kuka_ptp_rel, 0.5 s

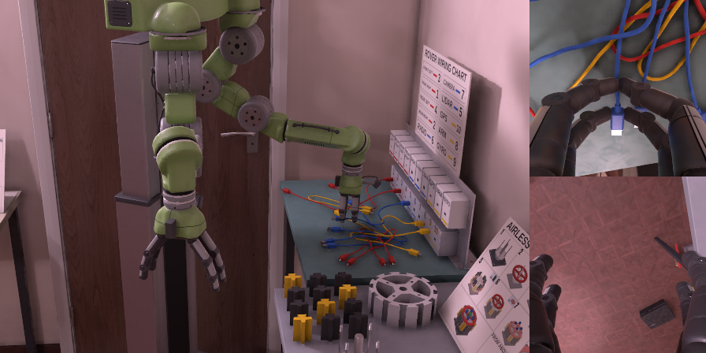R joints 63 5 77 36 106 163 39, 296 -618 265, 0 0 -100, 100 7 0, 126, tips 18 -74 147, 18 74 147, -18 74 147, -18 -74 147. L joints 7 -40 89 36 32 -103 123, 420 241 37, -1 0 -100, 14 -99 0, 0, tips 19 6 143, 18 -5 142, -18 -12 145, -18 13 146. Torso joints 817. Base. Camera 847 -1629 918, -33 87 -37, 93 36 1

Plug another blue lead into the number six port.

L: PTP_REL {A1 -0.04, A2 -0.31, A3 0.44, A4 0.15, A5 0.17, A6 -0.38, A7 0.22}
L: SET_thumb({thumb_x 0.0, thumb_y 6.9, thumb_z 4.6})
L: SET_index({index_x 0.0, index_y -8.8, index_z 7.4})
L: SET_middle({middle_x 0.0, middle_y -9.7, middle_z 8.7})
L: SET_ring({ring_x 0.0, ring_y 9.8, ring_z 8.2})
